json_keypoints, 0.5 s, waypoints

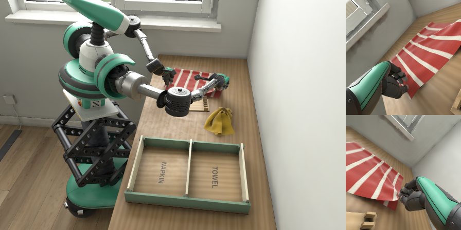R 602 -281 59, 24 17 -95, 77 56 30, 0, tips 15 48 121, 23 54 125, 3 54 124, -12 49 122, -27 51 109. L 428 -60 33, 10 5 -99, -88 -46 -11, 9, tips 15 -36 124, 22 -59 125, 3 -60 126, -13 -60 122, -27 -61 110. Base. Camera -324 -1186 975, 43 62 -66, 82 -57 0
{"right": {"points": [572.9, -301.2, 173.7, 594.2, -286.1, 56.1, 609.7, -275.0, 62.1], "thumb": [14.9, 48.2, 120.7], "index": [23.0, 54.2, 125.1], "middle": [3.4, 54.2, 124.4], "ring": [-12.3, 48.8, 121.9], "little": [-27.3, 50.7, 109.4]}, "left": {"points": [415.7, -66.0, 152.5, 414.9, -67.0, 31.7, 440.2, -53.7, 34.8], "thumb": [14.5, -35.6, 124.1], "index": [21.6, -59.0, 125.2], "middle": [3.4, -59.7, 125.6], "ring": [-12.7, -60.1, 121.8], "little": [-27.3, -61.4, 109.5]}, "base": [0.0, 0.0, 0.000]}

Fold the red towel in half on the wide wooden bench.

{"right": {"points": [572.9, -301.1, 173.7, 594.3, -286.0, 56.2, 609.8, -274.8, 62.1], "thumb": [20.6, 76.5, 102.7], "index": [18.9, 32.6, 114.5], "middle": [4.6, 44.1, 119.4], "ring": [-12.3, 48.7, 121.9], "little": [-27.2, 50.7, 109.4]}, "left": {"points": [414.6, -66.8, 140.5, 403.3, -73.5, 18.4, 449.6, -49.2, 24.1], "thumb": [15.1, -22.9, 124.0], "index": [20.8, -70.2, 125.1], "middle": [4.4, -70.9, 125.0], "ring": [-12.7, -71.5, 121.8], "little": [-27.4, -72.7, 109.5]}, "base": [0.0, 0.1, 0.000]}
